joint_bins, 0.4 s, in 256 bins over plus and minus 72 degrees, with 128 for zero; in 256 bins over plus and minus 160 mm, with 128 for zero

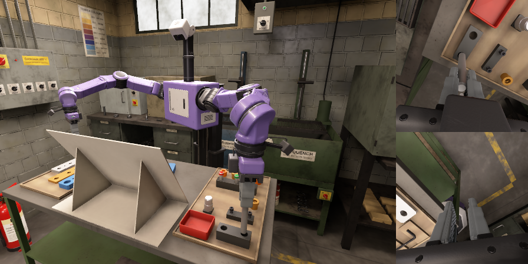R joints 112 32 52 64 92 92 -8, 628 -282 101, -1 0 -100, 4 -100 0, 23. L joints 134 73 36 46 -39 -110 -41, 423 726 143, 0 0 -100, -68 -73 0, 15. Torso joints 780. Base. Camera 785 988 453, -60 -74 -30, -78 63 -1

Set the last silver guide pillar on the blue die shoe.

128 128 128 127 128 128 128 62 157 151 132 175 119 100 176 1 128 128 128 128
